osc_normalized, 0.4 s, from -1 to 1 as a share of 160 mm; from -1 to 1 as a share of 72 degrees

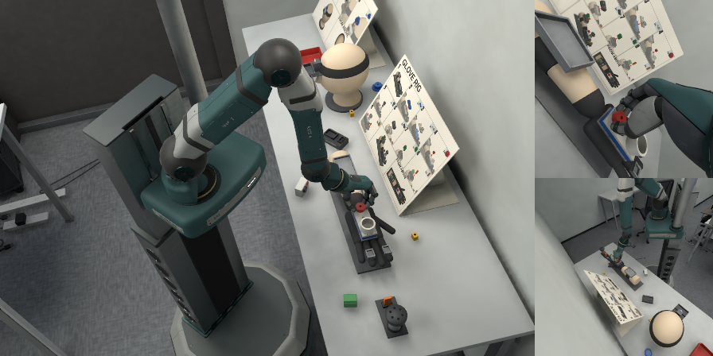R 356 308 131, 18 -10 -98, 48 87 0, 20, tips 16 29 124, 23 63 124, 7 64 125. Base. Camera 834 -439 1383, -47 42 -78, 77 63 -13

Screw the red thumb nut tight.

[0.011, -0.007, 0.002, 0.174, 0.176, -0.352, 0.93, -0.004, 0.025, -0.008, -0.001, -0.011, 0.000, -0.002, -0.016, -0.006, 0.000, 0.000, 0.000]
